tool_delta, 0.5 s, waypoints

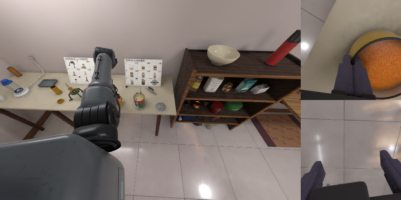R 451 753 -253, 0 100 0, 17 0 -98, 94. L -328 809 588, 0 100 0, -32 0 95, 5. Base. Head 80 52. Camera 1640, 0 79 61, 100 0 0

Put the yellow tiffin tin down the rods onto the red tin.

R500500500 L489497434499501517495 B500500500 E500500
